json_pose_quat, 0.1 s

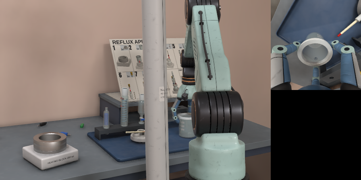R 463 -262 957, -1 0 -100, 97 26 -1, 66, tips 0 -44 146, 34 20 146, -34 20 146. Base. Camera -776 640 1403, 86 -46 -21, -46 -89 3
{"arm": {"position": [0.463, -0.262, 0.957], "rotation": [0.001, -0.610, -0.793, 0.003], "gripper": 0.066, "thumb": [0.000, -0.044, 0.146], "index": [0.034, 0.020, 0.146], "middle": [-0.034, 0.020, 0.146]}, "base": [0.000, 0.000, 0.000]}

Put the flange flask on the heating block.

{"arm": {"position": [0.463, -0.262, 0.965], "gripper": 0.051, "thumb": [0.000, -0.031, 0.143], "index": [0.011, 0.008, 0.138], "middle": [-0.013, 0.009, 0.139]}}
